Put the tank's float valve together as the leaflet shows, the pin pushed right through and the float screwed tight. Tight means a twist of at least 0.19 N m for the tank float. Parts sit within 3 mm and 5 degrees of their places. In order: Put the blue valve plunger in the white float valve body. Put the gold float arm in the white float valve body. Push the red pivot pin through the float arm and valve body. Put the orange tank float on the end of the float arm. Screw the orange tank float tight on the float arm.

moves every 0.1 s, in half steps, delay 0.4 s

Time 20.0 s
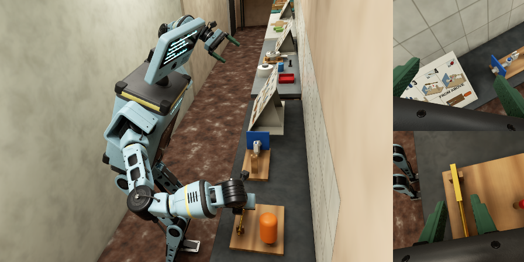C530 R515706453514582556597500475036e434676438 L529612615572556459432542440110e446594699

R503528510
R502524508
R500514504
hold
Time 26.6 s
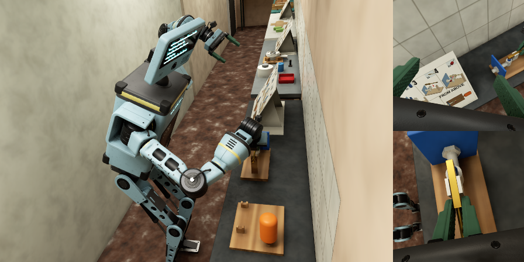C530 R542699533515582555597500475026e474683465 L530612615572556459432542440110e446594699

R496480488
R493460474500502500500
R492452455502508499500
R492460438502516499504
R495478430503526496500
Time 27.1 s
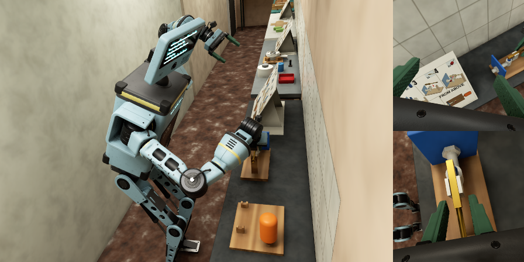C530 R542697533514582555597500475030e474683465 L530612615572556459432542440110e446594699

R496498428503534496500
R495506426503536496500
R495506426503534496500
R495508426504536495500e441510465
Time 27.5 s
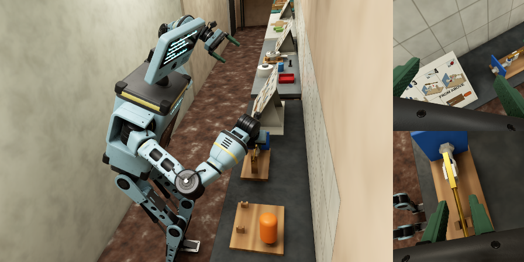C530 R540689520523581554593498463034e468679457 L530612615572556459432542440110e446594699

R497508425503536494500e441510470
R495508426502534495500
R494508424503536496504
R495508426504536495500
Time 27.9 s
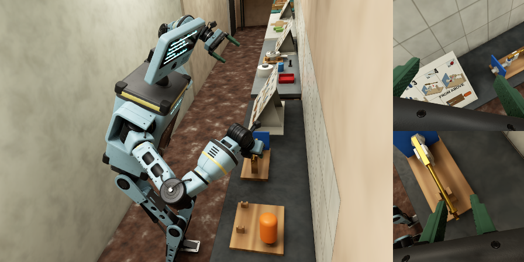C530 R539690504539579547579497439034e455681448 L530612615572556459432542440110e446594699

R497508425504536495500
R494508424503536496500
R494508424503536496500
R494506424502536495500
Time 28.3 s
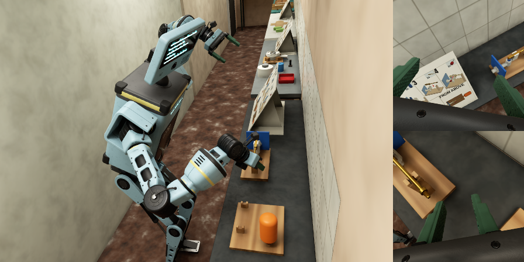C530 R537692487553576536560496420038e443681442 L529612615572556459432542440110e446594699

R494508424502536495500
R494508424503536496500
R491508423504536495504
R492510425503534494500
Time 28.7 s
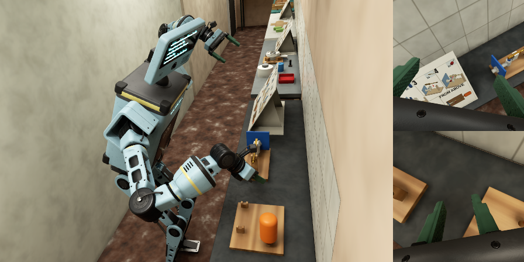C530 R536694470564574521535496406038e431679438 L530612615572556459432542440110e446594699

R494512429503536496500
R500520439503536496500
R504526452502534495500
R508530473503528496500
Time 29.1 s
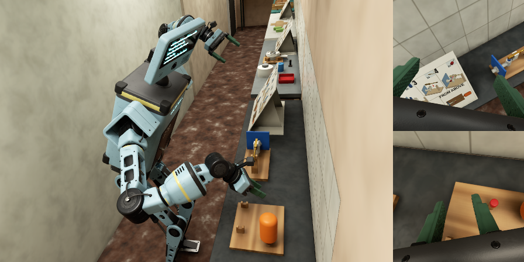C530 R534695454570571505509498400042e423677436 L530612615572556459432542440110e446594699

R511528487501522497500
R507518496499512498503
R503506501500504500500
R501500502500500500497
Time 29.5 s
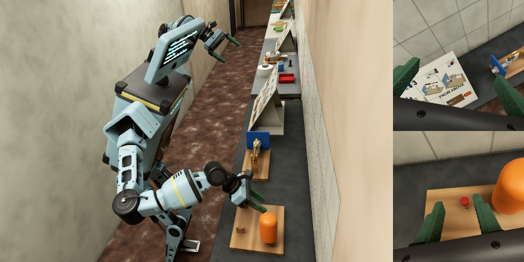C530 R535701443572569488484500401042e421679437 L529612615572556459432542440110e446594699

hold
hold
hold
hold
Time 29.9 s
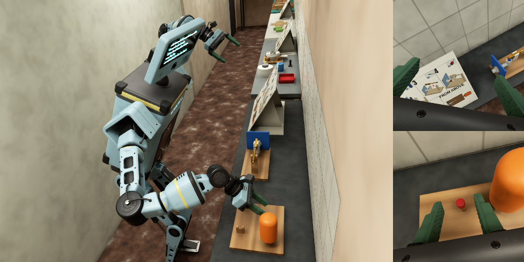C530 R536703443571568484478500402043e423681438 L529612615572556459432542440110e446594699

R506514499
R512526498498500501500
R514528497
R512524496
R510524497
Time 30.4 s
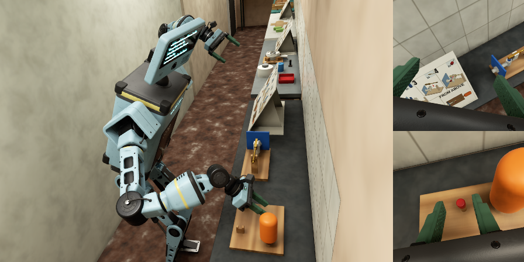C530 R536704442572568484478500402040e423682438 L529612615572556459432542440110e446594699

R508520498
R504512500
hold
hold
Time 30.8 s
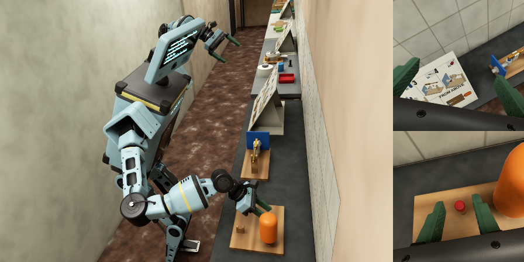C530 R539710442571568484478500402040e425685440 L530612615572556459432542440110e446594699

R500500500500500500467
hold
hold
hold
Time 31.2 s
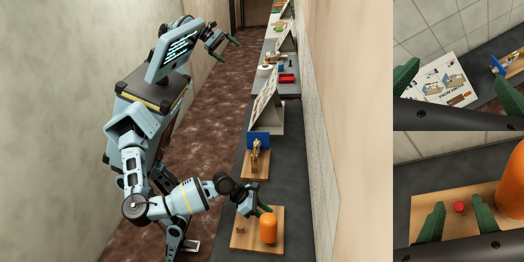C530 R540711442571568484478500402040e425686440 L530612615572556459432542440110e446594699

hold
hold
hold
hold
